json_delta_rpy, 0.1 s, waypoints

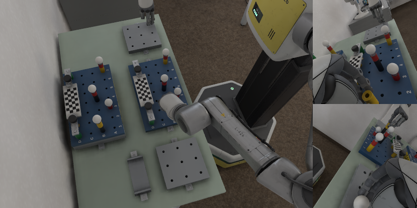R 449 -372 60, 0 0 -100, 9 100 0, 24, tips 15 31 134, 26 71 136, 6 70 136, -11 45 64. L 486 140 94, -10 -13 -99, -40 92 -8, 12, tips 16 -35 134, 27 -67 136, 6 -59 135, -11 -45 63. Base. Camera 656 526 946, -12 -44 -89, -96 26 0

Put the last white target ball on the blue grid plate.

{"right": {"position": {"x": 0.0, "y": 0.0, "z": 30.0}, "rotation": {"roll": 0.1, "pitch": 0.0, "yaw": 0.0}, "grip": 0.09, "thumb": {"thumb_x": 0.6, "thumb_y": 7.0, "thumb_z": -1.5}, "index": {"index_x": -0.6, "index_y": -3.7, "index_z": -0.8}, "middle": {"middle_x": 0.0, "middle_y": -3.1, "middle_z": -1.0}, "ring": {"ring_x": 0.0, "ring_y": 0.0, "ring_z": -0.1}}, "left": {"position": {"x": 0.0, "y": 0.0, "z": 2.0}, "rotation": {"roll": 0.0, "pitch": 0.0, "yaw": -0.1}, "grip": 0.13, "thumb": {"thumb_x": 0.0, "thumb_y": 0.8, "thumb_z": 0.2}, "index": {"index_x": -0.3, "index_y": 0.1, "index_z": -0.1}, "middle": {"middle_x": 0.0, "middle_y": -0.3, "middle_z": 0.1}, "ring": {"ring_x": 0.0, "ring_y": 0.0, "ring_z": -0.1}}, "base": {"forward": 0.0, "left": 0.1, "turn_left": 0.0}}
